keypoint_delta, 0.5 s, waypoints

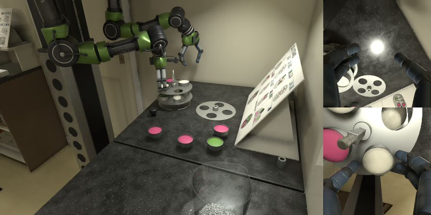R -24 387 932, 2 100 -2, -2 -2 -100, 60, tips 0 -39 145, 12 38 147, -12 39 147. L 130 341 1115, 0 100 0, 94 0 33, 59, tips 0 39 145, 12 -37 146, -12 -38 146. Base. Camera 1353, -4 48 88, 100 7 0

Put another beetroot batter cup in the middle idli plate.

R493469469504500507492502498t500498501i500501500m500500500 L500500500505500501496500499t500500500i500500500m500500500 B500500500
